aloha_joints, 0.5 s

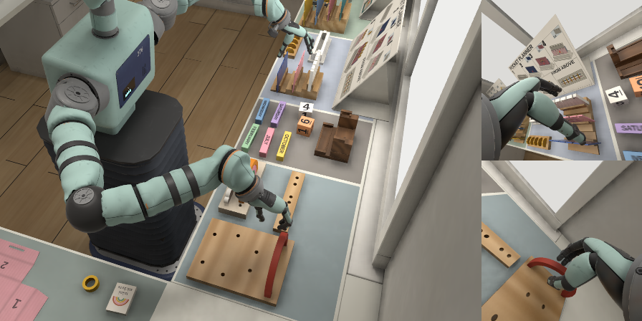R joints 72 71 -57 101 85 -79 72, 587 -273 145, -1 0 -100, 100 1 -1, 33, tips 12 17 104, 18 62 105, 4 62 105. L joints 76 86 -56 123 99 -109 122, 489 320 197, 0 0 -100, -85 -52 0, 81, tips 13 10 103, 18 -89 104, 3 -90 105. Torso joints 230. Base. Camera 710 -839 1016, -22 62 -75, 95 32 -1
[1.324, 1.500, -0.976, 2.146, 1.720, -1.898, 2.127, 1.00, 0.013, 0.010, 0.103, 0.018, -0.089, 0.104, 0.003, -0.090, 0.105, 1.264, 1.242, -0.997, 1.756, 1.488, -1.378, 1.261, 0.41, 0.012, 0.017, 0.104, 0.018, 0.062, 0.105, 0.004, 0.062, 0.105, 0.230, 0.000, 0.000, 0.000]

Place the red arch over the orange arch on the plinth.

[1.324, 1.501, -0.976, 2.147, 1.720, -1.899, 2.128, 1.00, 0.013, 0.010, 0.103, 0.018, -0.089, 0.104, 0.003, -0.090, 0.105, 1.225, 1.238, -0.968, 1.575, 1.500, -1.269, 1.035, 0.41, 0.012, 0.017, 0.104, 0.019, 0.062, 0.105, 0.004, 0.062, 0.104, 0.230, 0.000, 0.000, 0.000]
